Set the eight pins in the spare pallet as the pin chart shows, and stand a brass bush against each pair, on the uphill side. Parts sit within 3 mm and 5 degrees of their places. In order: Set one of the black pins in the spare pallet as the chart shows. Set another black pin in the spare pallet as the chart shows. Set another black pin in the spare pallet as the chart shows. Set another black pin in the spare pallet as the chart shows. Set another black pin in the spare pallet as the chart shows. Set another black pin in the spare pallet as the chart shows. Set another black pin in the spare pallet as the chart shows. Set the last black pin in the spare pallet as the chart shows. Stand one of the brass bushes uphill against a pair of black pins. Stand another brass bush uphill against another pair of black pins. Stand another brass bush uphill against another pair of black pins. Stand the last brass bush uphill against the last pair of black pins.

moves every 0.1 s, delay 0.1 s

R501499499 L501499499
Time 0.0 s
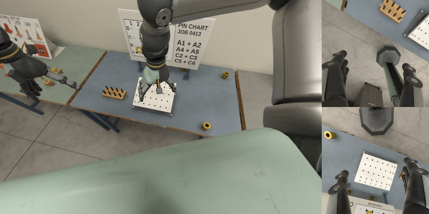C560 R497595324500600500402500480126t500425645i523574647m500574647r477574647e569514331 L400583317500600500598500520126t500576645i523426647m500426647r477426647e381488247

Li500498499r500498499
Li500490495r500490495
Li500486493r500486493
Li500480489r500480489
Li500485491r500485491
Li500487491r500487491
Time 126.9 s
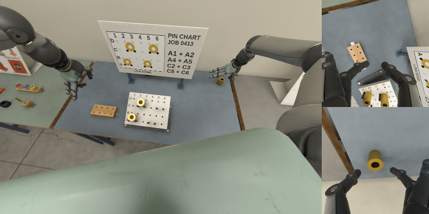C560 R619651402503597526401500513069t500456645i523603629m500543646r477602629e616547315 L406605349490593534555477580028t500523645i523401632m500478646r477397629e370522268

hold
hold
R499508497t500503500m500496500
R498516497t500507500m500493500
R499517497t500510500m500490500
R499513498t500512500m500489500
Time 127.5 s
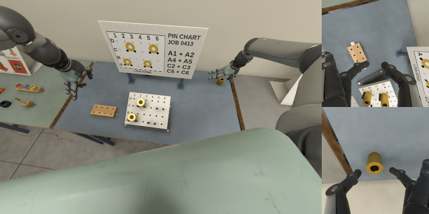C560 R618655402503597526401500513064t500458645i523603629m500540646r477602629e616549316 L406605349490593534555477580028t500523645i523401632m500478646r477397629e370522268

R500507498t500512500m500488500
Rt500511500m500488500
Rt500502500m500497500
Rt500510497i500496503m500484495r500497503
Rt500522492i500494505m500468486r500494505
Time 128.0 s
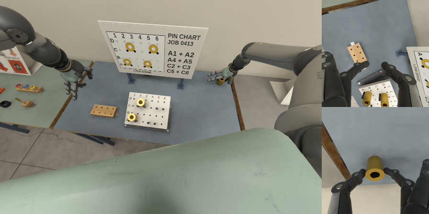C560 R618659401503597526401500513040t500469645i523603629m500527647r477602629e615551316 L406605349489593534555477580028t500523645i523401632m500478646r477397629e370522268

Rt500529488i500494505m500460479r500494505
Rt500528489i500494505m500461480r500494505
Rt500531488i500494505m500458479r500494505
Ri500493505r500493505
R498496498i500493504
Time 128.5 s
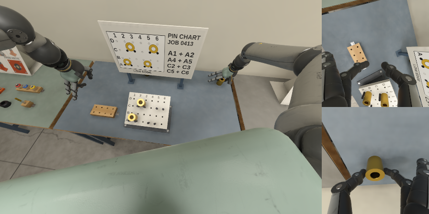C560 R618659401503597526401500513037t500471644i523595636m500525646r477595636e615551316 L406605349489593534555477580028t500523645i523401632m500478646r477397629e370522268

R496486497t500530488i500493504
R492476495500498500500i500493504m500457478r500496502
R481475488500490501500i500493504r500495503
R468478480499482502500
R460480475499478502500i500495502r500495503
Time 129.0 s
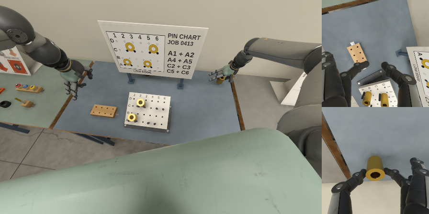C560 R612651397499597525400499502037t500472644i523583643m500526646r477586641e620546311 L406605349489593534555477580028t500523645i523401632m500478646r477397629e369522267

R457482475499477502500
R456483474498476503500i500497501r500498501
R456482474498475503500
R455482474498476503500
R454482474498476503500
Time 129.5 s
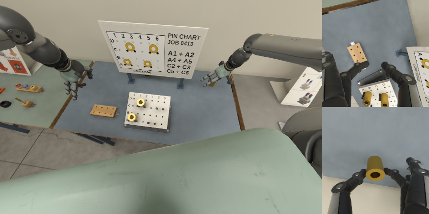C560 R591643385486597520407494462037t500472644i523578645m500526646r477582644e625542306 L406605349489593534555477580028t500523645i523401632m500478646r477397629e370522268

R453483475498476503500r500499500
R454485475498476503500
R456485474498476503500
R455484472499475503500r500497501e491491509
R457484471499473504500e488490511
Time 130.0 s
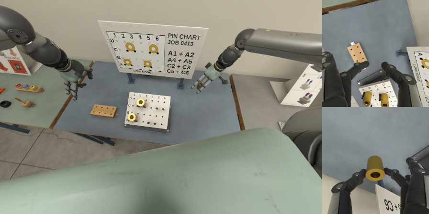C560 R566636372475596508434489426037t500472644i523578645m500526646r477581644e624539307 L406605349489593534555477580028t500523645i523401632m500478646r477397629e370522268

R458485470498471503500e486491514
R462486469499471501500e482491516
R463486466500470499500e481487516
R467487464502470497500e478485516
R470487462503470495500
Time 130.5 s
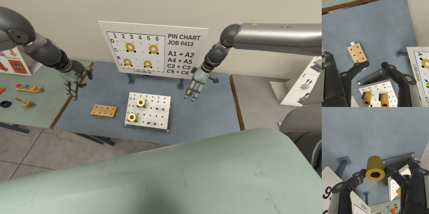C560 R542628353474596490488487402037t500472644i523578645m500526646r477579645e614532315 L406605349489593534555477580028t500523645i523401632m500478646r477397629e370522268

R475488462503470495500
R476489462503469495500
R477491465503469495500
R475493467504469495500
R472495469505470495500e457485519
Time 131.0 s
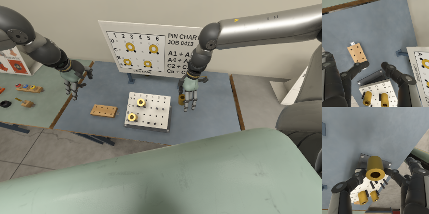C560 R529624333491599486544492410037t500472644i523578645m500526646r477579645e599524324 L406605349489593534555477580028t500523645i523401632m500478646r477397629e370522268

R467497470506471496500e449483518
R462500471508471497500
R458503472510471497500
R454505475511472497500
R452506477512471498500
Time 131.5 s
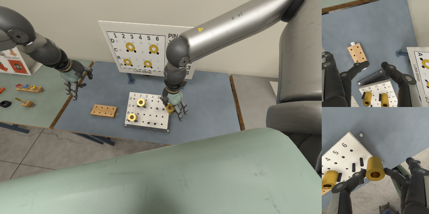C560 R509625318503600500585498447036t500472644i523578645m500526646r477579645e565518333 L406605349490593534555477580028t500523645i523401632m500478646r477397629e370522268

R457507481511472498500
R463509484510474498500e437500493
R474514491507484499500e456506494
R486519499503493500500e477514499
R497521504501498501500e492517503
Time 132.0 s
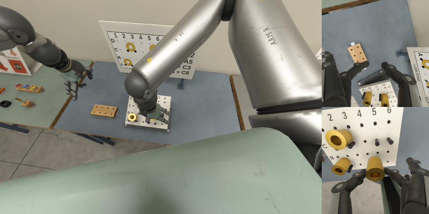C560 R490631311503598518599500485036t500472644i523578645m500526646r477579645e539519331 L407605349490593534555477580028t500523645i523401632m500478646r477397629e371522268

R503519506e499516504
R504511503e500509502
hold
hold
hold
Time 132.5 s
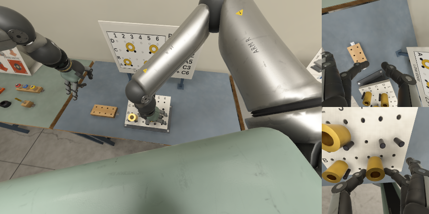C560 R489639313502598519599500487036t500472644i523578645m500526646r477579645e536525332 L406605349490593534555477580028t500523645i523401632m500478646r477397629e370522268

R501498500
hold
R502501499
R502504496501500499500
R501505496501500498500
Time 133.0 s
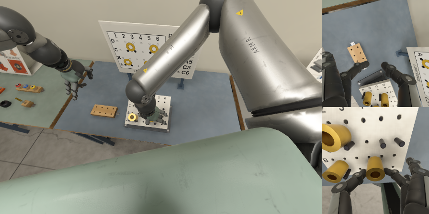C560 R489640313502598519599500487036t500472644i523578645m500526646r477579645e536525332 L406605349490593534555477580028t500523645i523401632m500478646r477397629e370522268

R501505497
hold
R502500499
hold
hold
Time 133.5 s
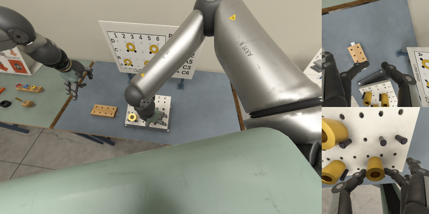C560 R489642312504598520599499487036t500472644i523578645m500526646r477579645e534527332 L407605349490593534555477580028t500523645i523401632m500478646r477397629e371522268

hold
R502499499
R503499498
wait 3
Lt500513501i500499500m500492501r500508507
Li500507505
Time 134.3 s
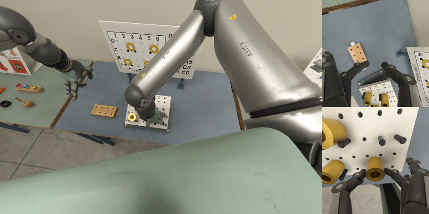C560 R489642312504598520599499487036t500472644i523578645m500526646r477579645e534527332 L407605349490593534555477580028t500523645i523401632m500478646r477397629e371522268

Lt500513501i500506505m500492501r500508506
Lt500512500i500508506m500493500r500508506
Lt500510499i500509506m500493500r500508506
Li500509506m500493500r500509505
Li500509505m500493500r500509505
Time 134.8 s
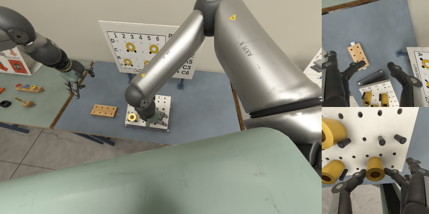C560 R489642312504598520599499487036t500472644i523578645m500526646r477579645e534527332 L407605349490593534555477580055t500540645i523410639m500467647r477408638e371522268

Li500507504m500493500r500507504
Lm500494499r500509505
Lt500501500i500504502r500508504
Lr500505502
Lr500502501
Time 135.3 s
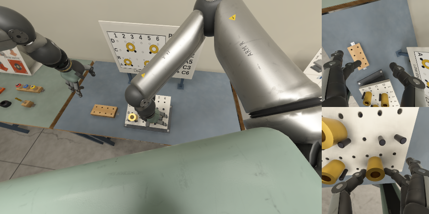C560 R489642312504598520599499487036t500472644i523578645m500526646r477579645e534527332 L407605349490593534555477580068t500544645i523420645m500458647r477422646e371522268

Li500502501r500502501
Lr500503501
L502498499t500499500r500501500
L503498499t500498499i500501500r500501500
Lt500497499r500502500
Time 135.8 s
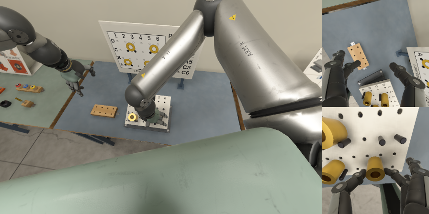C560 R489642312504598520599499487036t500472644i523578645m500526646r477579645e534527332 L407605349490593534555477580069t500544644i523423646m500457646r477426647e371522268

Li500501500
Li500502501r500503501
Li500503501r500504501
R502501499t500515496m500476492
Rt500499500m500499500
R502500499m500501500 Li500502500r500503500
Li500502500
Rt500501500 Lt500501500i500503501r500503500
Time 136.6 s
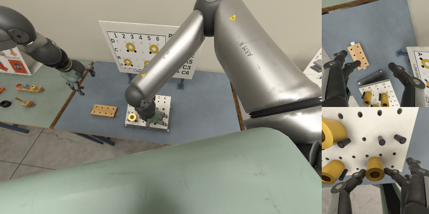C560 R489642312504598520599499487041t500469644i523578645m500528646r477579645e534527332 L407605349490593534555477580066t500541644i523429648m500457646r477434648e371522268

Rt500499500m500501500 Li500504501r500504500
Rt500496500i500502499m500505500r500502499 Lr500504501
Rt500491500i500512494m500510500r500512494 Lt500501501r500504500
Rt500486500i500517491m500512500r500514492 Li500503500r500504500
Ri500516490m500511500r500514492
Rt500493500i500511492r500513491 Lt500501500i500503500r500504500
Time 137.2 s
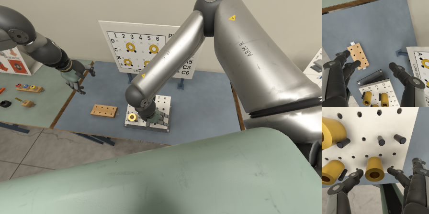C560 R489643312504598520599499487064t500458645i523594636m500540646r477592638e534528332 L407605349490593534555477580067t500542644i523434649m500457646r477441649e371522268

Ri500507494r500510492 Li500504500r500504500
Ri500508493 Lt500501500r500504500
Rr500503497 Li500504500r500504500
R501494497i500504496r500503498 L498501494500498498500i500504500r500503500
R501483493i500504496 L493506486499494495500i500504500r500503500
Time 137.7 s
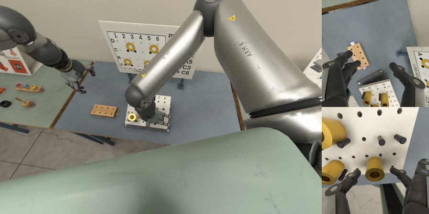C560 R489642312504598520599499487070t500455645i523599632m500543646r477599633e533528332 L407605349490593534555477580068t500543645i523439649m500457646r477446649e371522268

R511477496i500503498r500504496 L486511476498489492500t500501500i500504500r500503500
R527479504498500500500i500502498r500502498 L480515469497485489500i500504500
R540485512497500501500i500504496 L477517465497483487500i500504500r500503499
R547491517496500501500i500502498 L476518463497481486500i500504500
R549495517496500501500e564494500 L477518462496481486500i500504500r500502499
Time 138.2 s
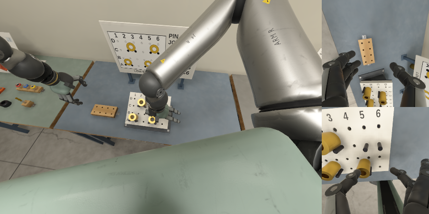C560 R502633314503599517599499487070t500455645i523601630m500543646r477602629e548520333 L397613334500596529528472592069t500544645i523445649m500457646r477450648e362530254

R549497516496501501500 L476519460496481485500r500503499
R550498517496501500500 L475519460497481485500i500503500r500503499
R550501517496500500500 L476519462497482486500i500503499r500503499
R551505519496500501500e569518481 L475519462496482486500r500502499
R550509520496500501500e565525478 L476518462496481485500i500503499
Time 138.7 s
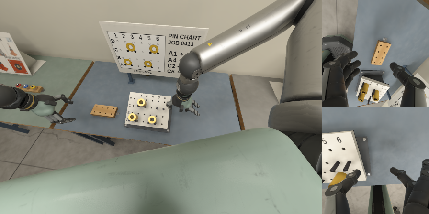C560 R529632324502600509599500487070t500455645i523602629m500543646r477602629e585520330 L383624313518595526486476596070t500544645i523450648m500457646r477454647e356543226

R548512518496500500500e556529477 L476518461496481485500i500503499r500501500
R545513515496500500500e544525477 L474519460497481486500i500503499
R537512511496500500500 L474520461497482486500i500503499
R528510508 L476520462497483487500e510514470
R516506504499500500500 L481515470497487490500e508513480
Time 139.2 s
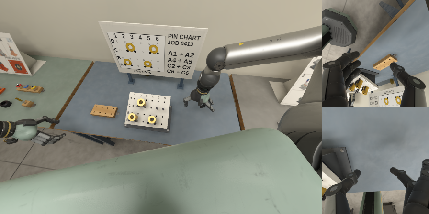C560 R551639333500600501599500487070t500455645i523602629m500543646r477602629e613533317 L369635292534589529448492585070t500544645i523455647m500457646r477456647e360553202

R507502501 L487511478498490492500e506506486
L493506487499494495500e503502493
L497502494499497498500
hold
R501500500
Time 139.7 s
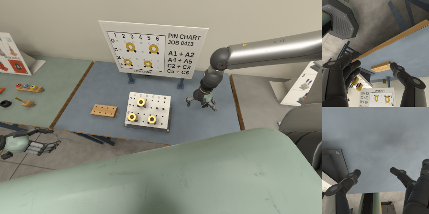C560 R554640334500600500599500487070t500455645i523602629m500543646r477602629e616534315 L364639284539586532437500577070t500544645i523456646m500457646r477456647e363557195

hold
B501502498
B503506491
B505513480
L500500500 B508521470
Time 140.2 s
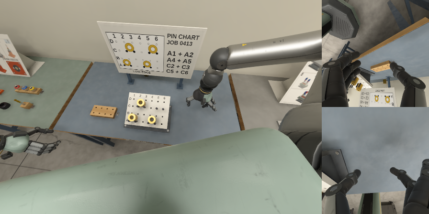C560 R554640334500600500599500487070t500455645i523602629m500543646r477602629e615534316 L364639284539586532437500577070t500544645i523455646m500457646r477456647e363557194

B511528460
B514533453
B517538445
B519542437
B521546431
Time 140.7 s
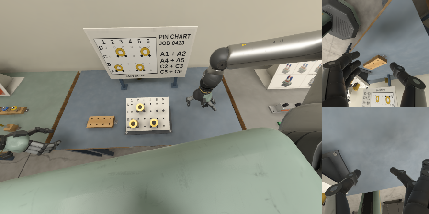C560 R554640334500600500599500487070t500455645i523602629m500543646r477602629e616534318 L364639285539586532437500577070t500544645i523456646m500457646r477456647e366556191

B523549427
B524551423
B524552422
B524552422
B525553421
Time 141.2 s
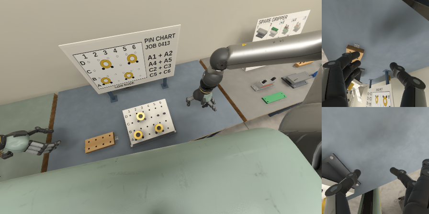C560 R554640334500600500599500487070t500455645i523602629m500543646r477602629e617534318 L364639285539586532437500577070t500544645i523456646m500457646r477456647e367556191

B524551424
B522548428
B520544435
B518541440
B516536447
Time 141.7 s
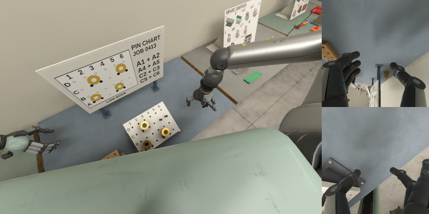C560 R555640334500600500599500487070t500455645i523602629m500543646r477602629e617534317 L364639284539586532437500577070t500544645i523456646m500457646r477456647e367556191

B513530454
B510523465
B507518474
B504511484
hold
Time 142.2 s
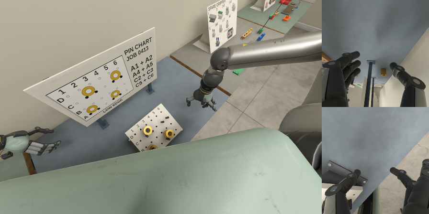C560 R555640334500600500599500487070t500455645i523602629m500543646r477602629e617534315 L365639284539586532437500577070t500544645i523456646m500457646r477456647e365556193

hold
hold
hold
hold
hold
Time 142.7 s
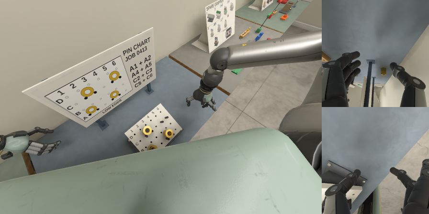C560 R554640334500600500599500487070t500455645i523602629m500543646r477602629e616534315 L364639284539586532437500577070t500544645i523456646m500457646r477456647e363556195

hold
hold
hold
hold
L504501510
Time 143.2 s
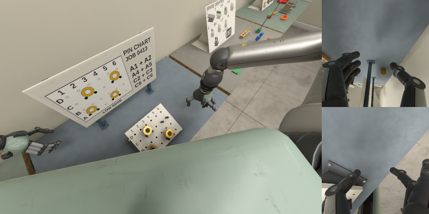C560 R554640334500600500599500487070t500455645i523602629m500543646r477602629e616534315 L364639284539586532437500577070t500544645i523456646m500457646r477456647e363556195

L508504522
L511507535
L513509542500499501500
L516509546
L520508546500499500500
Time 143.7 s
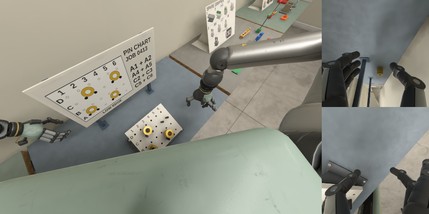C560 R554640334500600500599500487070t500455645i523602629m500543646r477602629e616534315 L369643301538587532436500577070t500544645i523456646m500457646r477456647e358552208

L525506543
L529505540e499495543
L533505536
L536506535
L536504534
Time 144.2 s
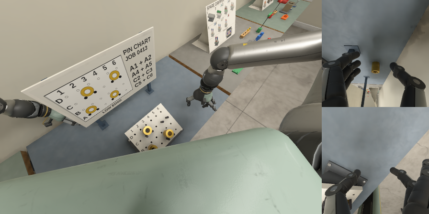C560 R554639334500600500599500487070t500455645i523602629m500543646r477602629e616534315 L384646324539587531436501577070t500544645i523456646m500457646r477456647e356547232

L535503533
L532502529
L531503526
L529504523
L529504522
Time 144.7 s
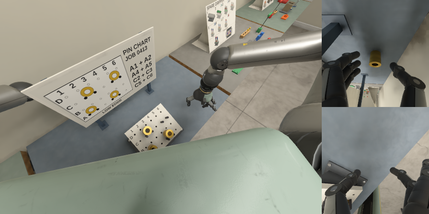C560 R554640333500600500599500487070t500455645i523602629m500543646r477602629e616534315 L402649341538587532436501577070t500544645i523456646m500457646r477456647e359547252

L523503518
L518502514
L510501506
L503499501
hold
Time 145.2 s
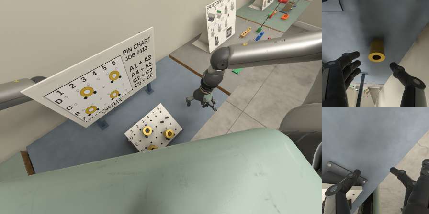C560 R554640333500600500599500487070t500455645i523602629m500543646r477602629e616534314 L411651348538587532436500577070t500544645i523456646m500457646r477456647e363549263

hold
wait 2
L499499499
L499499499
L499499499
hold
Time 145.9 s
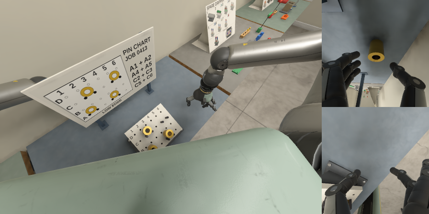C560 R554640333500600500599500487070t500455645i523602629m500543646r477602629e616534314 L411651348538587532436500577070t500544645i523456646m500457646r477456647e363549263

hold
hold
L500508499t500496500i500451489m500504500r500450489
L500516499t500498500i500442483r500442483
L500517499t500492500i500456485m500511499r500456484
L499513499t500498500i500480487m500502500r500481487
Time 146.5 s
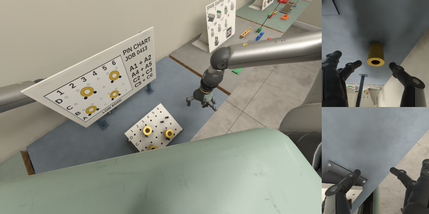C560 R554640333500600500599500487070t500455645i523602629m500543646r477602629e616534314 L411656348538587532436500577064t500542645i523408637m500460646r477408637e364551264

L499507499t500496500i500494495m500506500r500494495
L500502499t500500501m500498501r500496497
hold
Lt500501500m500497500
Lt500498500m500502500
Lt500494500m500506500
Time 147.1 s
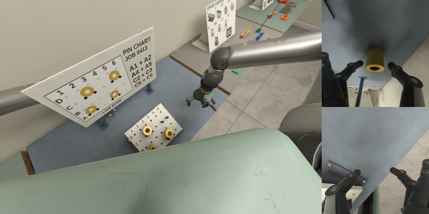C560 R554640333500600500599500487070t500455645i523602629m500543646r477602629e616534314 L410658348538587532436500577059t500540645i523398630m500463647r477397629e365552265

Lt500491500m500510500
Lt500489500m500511500
Lt500488500m500511500
Lt500497499m500504499
Lt500490497i500503503m500519494r500502502
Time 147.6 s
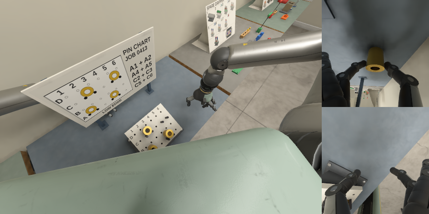C560 R554640333500600500599500487070t500455645i523602629m500543646r477602629e616534314 L410658348538587532436500577040t500529646i523398630m500472647r477397629e365552265

Lt500479492i500506505m500535485r500505504
L499497499t500472488m500543478r500507506
L496489497i500506505r500506505e499491497
L491479494501499500500t500470488i500506505m500545477r500506505e494489491
L480478491501497500500t500470488i500507505r500506505e491490484
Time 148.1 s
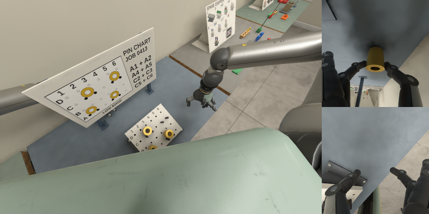C560 R554640333500600500599500487070t500455645i523602629m500543646r477602629e616534314 L409657348538587532436500576037t500528644i523404635m500473646r477404635e364552263

L468484486500495500500r500506504
L464486481500495500500
L464491473500495500500i500504502r500503502
L466493469500495500500i500505503r500504503
L469495467500495500500
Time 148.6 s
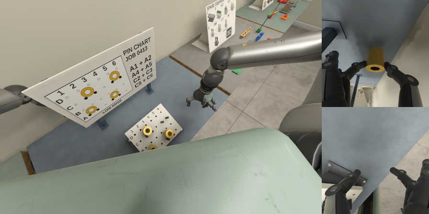C560 R554640333500600500599500487070t500455645i523602629m500543646r477602629e617534314 L390650336535587536428500570037t500528644i523413641m500473646r477411640e358548244

L469495464500495500500i500505503r500502501
L470494463500496500500r500498499
L471493461500499500500
L473492459500502500500
L475492458500504500500
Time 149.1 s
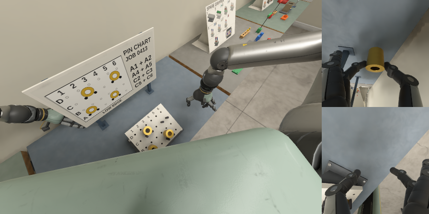C560 R554640334500600500599500487070t500455645i523602629m500543646r477602629e617534315 L374648318533587538425500566037t500528644i523418644m500473646r477413642e356549226

L480494461500504500500
L485495470500503500500
L489496480499502500500
L495497490
hold
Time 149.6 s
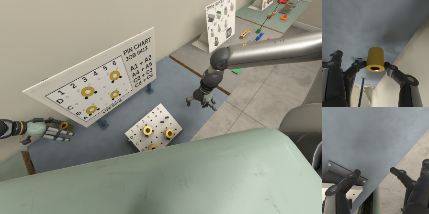C560 R554640334500600500599500487070t500455645i523602629m500543646r477602629e616534315 L365646302535587536429500570037t500528644i523418644m500473646r477412641e358550210

hold
L501497499
B499499501
B493495506
B482487515
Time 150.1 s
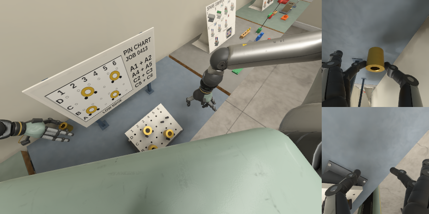C560 R554640333501600500599499487070t500455645i523602629m500543646r477602629e617534314 L365646301535587535429501570037t500528644i523418644m500473646r477412641e359550209

B470479526
B460472534
B456469536
B456469536
B462473532
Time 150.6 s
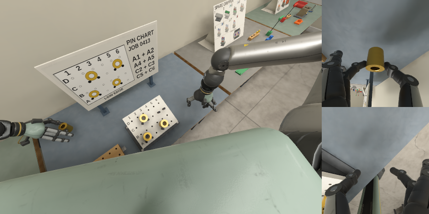C560 R555640333500600500599500487070t500455645i523602629m500543646r477602629e616534316 L365645301535587536429500570037t500528644i523418644m500473646r477412641e356550214

B472480525
L498501504500500500500 B484488515
hold
hold
hold
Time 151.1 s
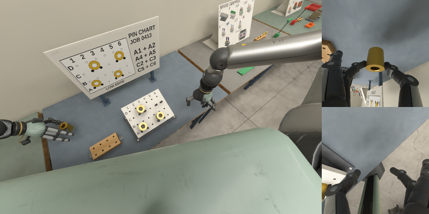C560 R554640334500600500599500487070t500455645i523602629m500543646r477602629e615534316 L364645302535587536429500570037t500528644i523418644m500473646r477412641e357550211

hold
hold
hold
hold
hold
